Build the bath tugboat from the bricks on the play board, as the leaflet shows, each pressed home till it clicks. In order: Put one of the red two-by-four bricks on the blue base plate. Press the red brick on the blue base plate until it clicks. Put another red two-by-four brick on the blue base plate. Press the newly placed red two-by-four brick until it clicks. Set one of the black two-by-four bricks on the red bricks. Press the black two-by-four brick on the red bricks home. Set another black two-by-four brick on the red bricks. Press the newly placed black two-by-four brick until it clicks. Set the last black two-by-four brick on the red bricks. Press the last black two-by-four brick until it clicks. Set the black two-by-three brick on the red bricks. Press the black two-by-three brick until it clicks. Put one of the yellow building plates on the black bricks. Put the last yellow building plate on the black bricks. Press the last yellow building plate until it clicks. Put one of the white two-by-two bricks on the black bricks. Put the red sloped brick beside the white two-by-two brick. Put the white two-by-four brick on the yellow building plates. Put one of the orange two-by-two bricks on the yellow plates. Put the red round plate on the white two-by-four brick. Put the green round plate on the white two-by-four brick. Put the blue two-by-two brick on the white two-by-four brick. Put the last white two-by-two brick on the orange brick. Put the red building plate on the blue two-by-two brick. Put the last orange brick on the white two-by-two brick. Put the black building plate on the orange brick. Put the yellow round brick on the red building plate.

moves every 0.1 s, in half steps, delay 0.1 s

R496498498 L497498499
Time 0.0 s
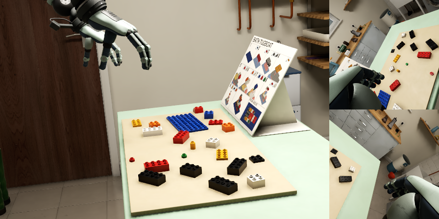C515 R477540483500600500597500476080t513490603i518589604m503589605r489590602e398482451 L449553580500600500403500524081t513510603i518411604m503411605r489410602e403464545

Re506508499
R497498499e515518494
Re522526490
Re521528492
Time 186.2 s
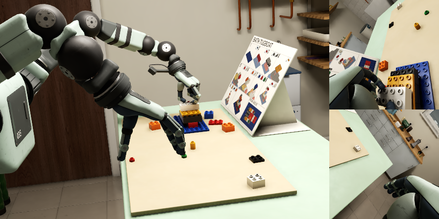C515 R490570434500600500597500524080t513490603i518589604m503589605r489590602e408537404 L512602626499600500422500562016t514481591i514442592m506463553r492464547e433528621

L496510500
L497518499
L497524502
L497528502
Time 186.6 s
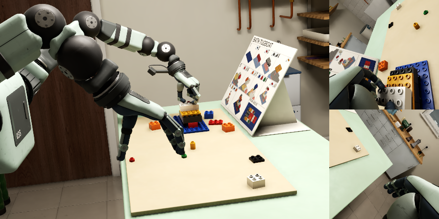C515 R489570434500600500597500524080t513490603i518589604m503589605r489590602e409537404 L512602626500600500422500562016t514481590i514442592m506463553r492464547e434528621

L495532503
L495534503
L494532506
hold
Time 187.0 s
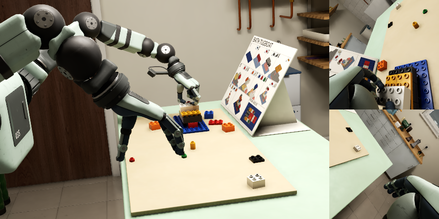C515 R489570434500600500597500524080t513490603i518589604m503589605r489590602e409537404 L512603626501600500422501563016t514481589i514441591m506463553r492464547e434529621

hold
hold
L493536504
L493540504
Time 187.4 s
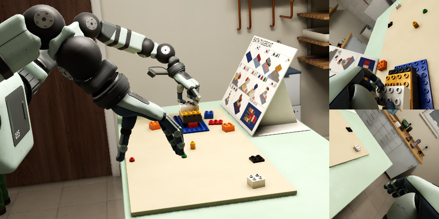C515 R489570434500600500597500524080t513490603i518589604m503589605r489590602e409537404 L512603626501600500422501563016t514481589i514441590m506463553r492464547e434530621

L493540504
hold
hold
L493522504t500492499i501510499
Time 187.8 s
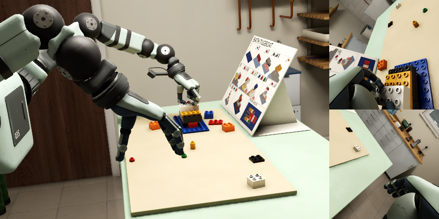C515 R489570434500600500597500524080t513490603i518589604m503589605r489590602e409537404 L512604626501600500422501563017t514481589i514441589m506463553r492464547e434530621

L493506504t500497500i500504500
L493494504t500500499i500501500
L490484503t500501499i500499500
L478472499500498500500t500502500
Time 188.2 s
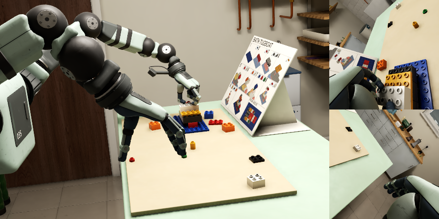C515 R490570434499600500597501524080t513490603i518589604m503589605r489590602e409537404 L512603626499600499422499562017t514481590i514441590m506463553r492464547e434529621

L464466493500494500500t500503500i500497500m500500501r500500501
L440480488500488500500t500503501i500497501m500501505r500501504
L419494484502484499500i499497501m500500505r500501504
L404510482502480499500t499501501m500500505r500501505
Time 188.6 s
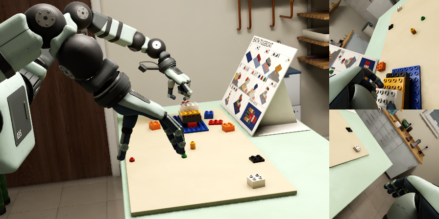C515 R490570434500600500597500524080t513490603i518589604m503589605r489590602e408537404 L500599624499600500417500556021t514485590i514438591m506463557r492465550e424516618

L404522482500478500500m500500505r500501504e442452487
L420540486500480500500r500501504
L442552492500482500500i500499500
L470550496
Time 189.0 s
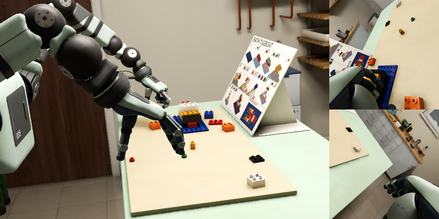C515 R489570434500600500597500524080t513490603i518589604m503589605r489590602e409537404 L484605621500600500410500544022t513485590i514437591m506464561r492466555e415509616

L487538498500496500500m500500501
L496520500
L497506499
hold
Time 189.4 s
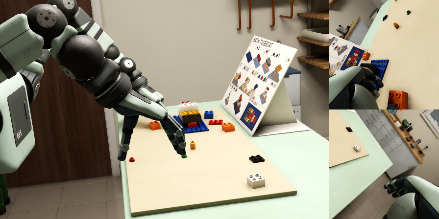C515 R490570434500600500597500524080t513490603i518589604m503589605r489590602e409537404 L482612621500600500409500541022t513485590i514436591m506464562r492466555e417511618

hold
L499508503
L498518504
L498520504
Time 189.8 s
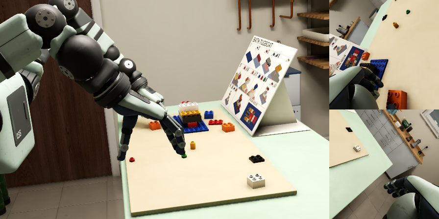C515 R490570434500600500597500524080t513490603i518589604m503589605r489590602e409537404 L482614621500600500409500541022t513485590i514436591m506464562r492466555e418512619

L499516503
L498510501
hold
hold
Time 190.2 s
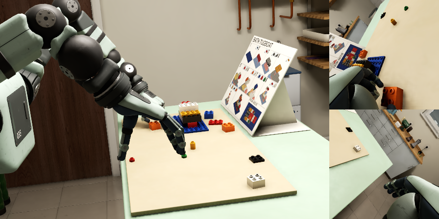C515 R490570434500600500597500524080t513490603i518589604m503589605r489590602e409537404 L482616621500600500409500541022t513485590i514436591m506464562r492466555e419514620

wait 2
Lt501498500i500501500
Lt501495500i500505500
hold
Li500504501
Lt500498500i500504501
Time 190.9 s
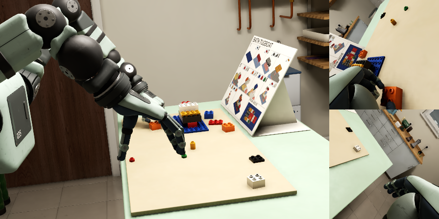C515 R490570434500600500597500524080t513490603i518589604m503589605r489590602e409537404 L482616621500600500409500541016t514481591i514441592m506464562r492466555e419514620

Lt499501500i500502500
Lt500499499i501504498m500500498r500500499
Lt500498499r500500498
L498498501t501495499i501504499m500500497
L497488499i501505499r500500498
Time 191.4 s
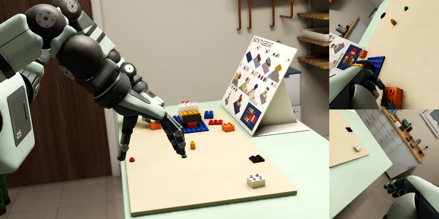C515 R490570434500600500597500524080t513490603i518589604m503589605r489590602e409537404 L482616621500600500409500541016t514481591i514442591m506463561r492466554e419514620

L497478499t501494498i501506498m500500497r500500498
L498466501t501493498i501507498r500500498
L498460501i501508497m500500498r500500498
L498472501t500492497m500500498r500499498
